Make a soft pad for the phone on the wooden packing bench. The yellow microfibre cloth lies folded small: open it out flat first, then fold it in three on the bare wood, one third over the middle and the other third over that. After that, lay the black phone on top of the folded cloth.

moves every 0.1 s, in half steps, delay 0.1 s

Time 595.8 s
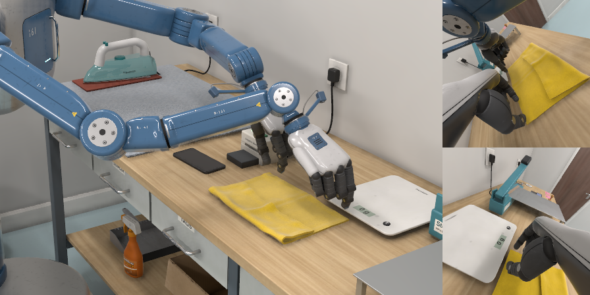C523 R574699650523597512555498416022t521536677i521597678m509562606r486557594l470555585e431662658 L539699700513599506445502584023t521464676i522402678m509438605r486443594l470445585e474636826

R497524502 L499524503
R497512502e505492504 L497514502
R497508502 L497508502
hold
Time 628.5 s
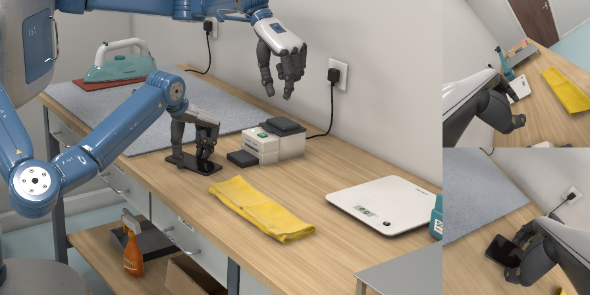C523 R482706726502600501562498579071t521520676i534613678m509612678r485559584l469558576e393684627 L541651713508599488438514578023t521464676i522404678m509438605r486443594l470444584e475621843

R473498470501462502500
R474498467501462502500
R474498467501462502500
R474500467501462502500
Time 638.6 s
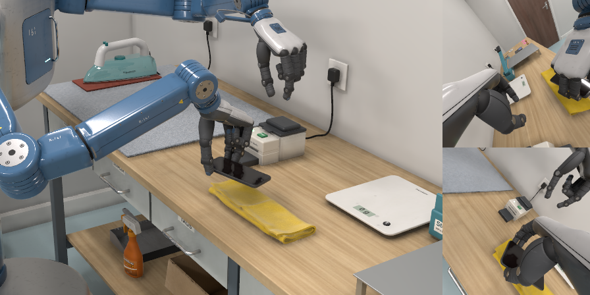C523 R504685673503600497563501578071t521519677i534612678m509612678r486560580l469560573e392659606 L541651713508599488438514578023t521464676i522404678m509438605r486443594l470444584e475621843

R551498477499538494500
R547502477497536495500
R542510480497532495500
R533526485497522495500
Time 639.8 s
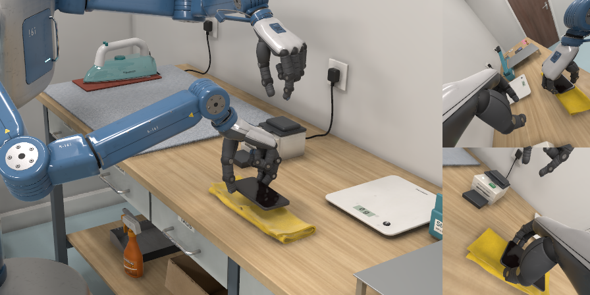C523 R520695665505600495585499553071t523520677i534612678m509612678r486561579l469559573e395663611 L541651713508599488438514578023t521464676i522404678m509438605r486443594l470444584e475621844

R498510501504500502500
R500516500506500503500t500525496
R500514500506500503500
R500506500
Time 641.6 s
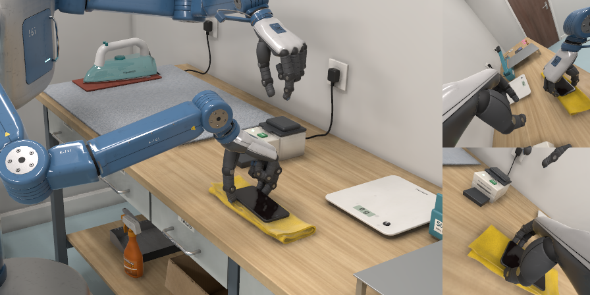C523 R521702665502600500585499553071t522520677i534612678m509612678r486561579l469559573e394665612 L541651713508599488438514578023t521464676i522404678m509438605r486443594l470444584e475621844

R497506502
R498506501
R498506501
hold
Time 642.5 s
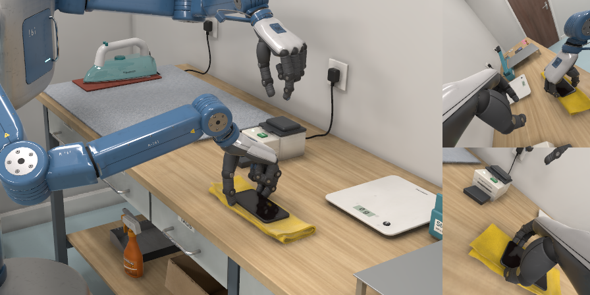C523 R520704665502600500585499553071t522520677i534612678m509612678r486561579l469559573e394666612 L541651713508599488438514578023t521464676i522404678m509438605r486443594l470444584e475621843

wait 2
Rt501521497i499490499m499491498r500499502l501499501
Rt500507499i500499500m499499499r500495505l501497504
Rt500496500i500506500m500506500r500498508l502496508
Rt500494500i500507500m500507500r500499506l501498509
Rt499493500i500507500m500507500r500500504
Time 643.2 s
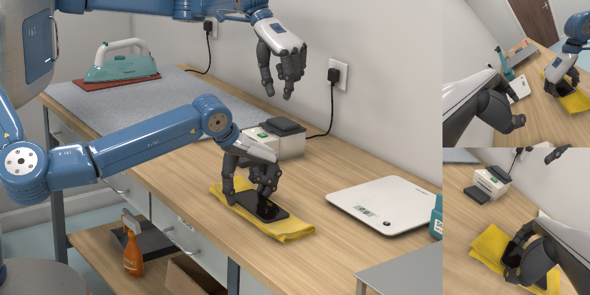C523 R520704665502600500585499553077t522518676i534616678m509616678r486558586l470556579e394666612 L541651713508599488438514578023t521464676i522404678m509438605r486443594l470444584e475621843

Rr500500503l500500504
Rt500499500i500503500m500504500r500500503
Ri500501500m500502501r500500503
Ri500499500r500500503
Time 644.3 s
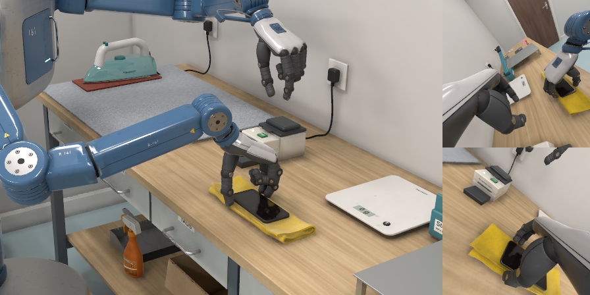C523 R520703665502600500585499553089t521511676i534622678m509622678r486557594l470555585e394666612 L541651713508599488438514578023t521464676i522404678m509438605r486443594l470444584e475621843

R500458500m500503500
R500446496501500502500m500499500
R500440488
R504432472
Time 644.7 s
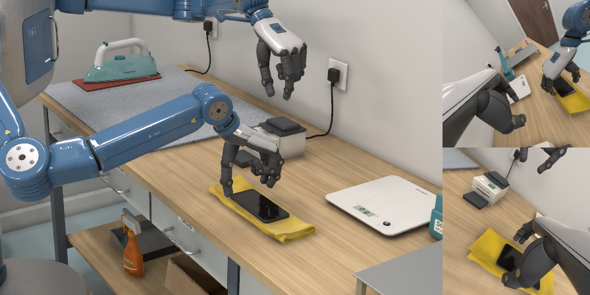C523 R520695665502600500585499553096t521508676i534625678m509626678r486557594l470555585e395664611 L541651713508599488438514578023t521464676i522404678m509438605r486443594l470444584e475621844

R507430456
R509426444
R508426439
R510428443
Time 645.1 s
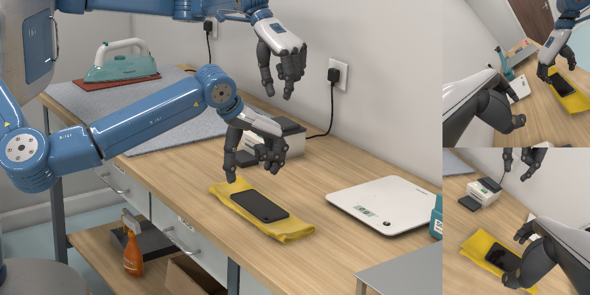C523 R522682655501600500585499553096t521508676i534625678m509626678r486557594l470555585e397657609 L541651713508599488438514578023t521464676i522404678m509438605r486443594l470444584e475621844

R507444456
R503462470
R502480487
hold
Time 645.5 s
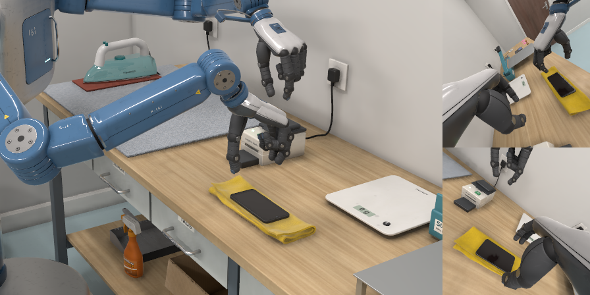C523 R524672647501600500585499553096t521508676i534625678m509626678r486557594l470555585e399651607 L541651713508599488438514578023t521464676i522404678m509438605r486443594l470444584e475621844

hold
R497498502
hold
hold
hold
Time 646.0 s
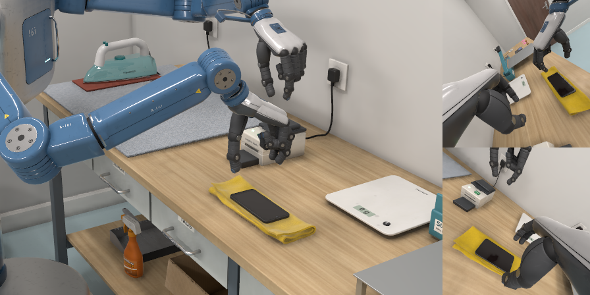C523 R524672647501600500585499553096t521508676i534625678m509626678r486557594l470555585e399650607 L541651713508599488438514578023t521464676i522404678m509438605r486443594l470444584e475621844

hold
hold
hold
hold
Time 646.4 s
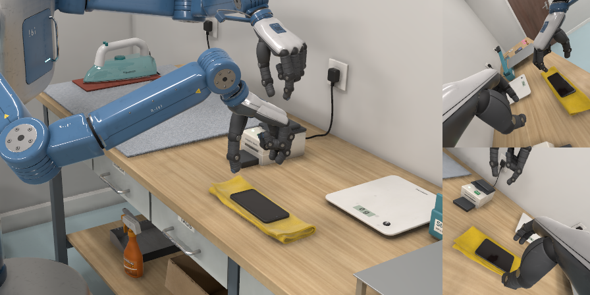C523 R524672646501600500585499553096t521508676i534625678m509626678r486557594l470555585e399650607 L541651713508599488438514578023t521464676i522404678m509438605r486443594l470444584e475621843

hold
hold
hold
hold
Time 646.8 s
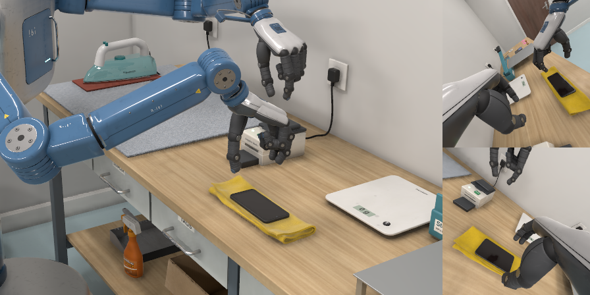C523 R524672647501600500585499553096t521508676i534625678m509626678r486557594l470555585e399650607 L541651713508599488438514578023t521464676i522404678m509438605r486443594l470444584e475621844

done
